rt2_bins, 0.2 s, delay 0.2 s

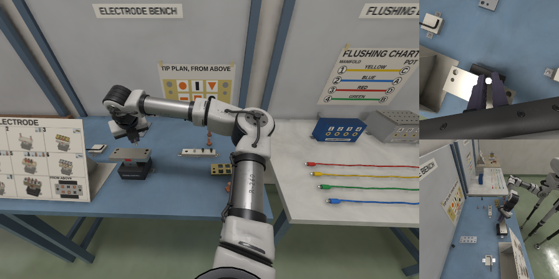R 642 441 155, 30 32 -90, 74 -68 0, 11. Base. Camera 253 23 544, 75 21 -63, 27 -96 0

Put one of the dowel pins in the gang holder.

0 117 143 127 128 128 135 255 128 128 128
